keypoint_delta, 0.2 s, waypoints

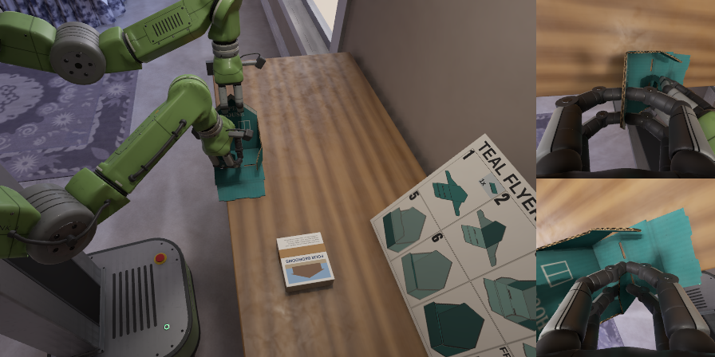R -83 616 569, 24 93 27, -16 31 -94, 0, tips 19 -4 146, 18 7 146, -18 8 146, -18 -9 148. L -86 544 666, 3 99 -15, 15 -16 -98, 0, tips 20 5 128, 18 -9 129, -18 -9 129, -18 6 127. Base. Camera 1406, 1 78 63, 100 -1 0

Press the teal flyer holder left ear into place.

R499505512488494520501494520t500508496i500487494m500485493r500517492 L499504500498499499498499499t499487490i499520487m499522485r499483488 B500500500
